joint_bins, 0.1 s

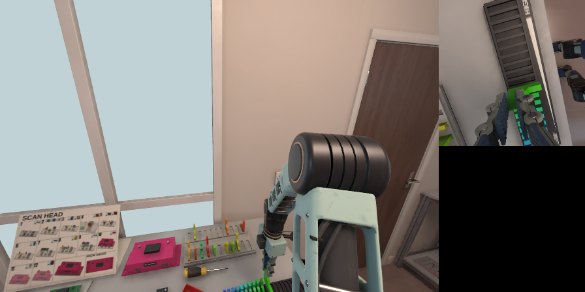R joints 28 21 6 123 -4 36 71, 391 -151 128, 0 0 -100, -100 1 0, 13. Torso joints 452. Base. Camera 11 117 756, 94 -18 -28, -19 -98 0

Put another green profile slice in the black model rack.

127 132 127 129 128 123 128 15 128 128 128 128
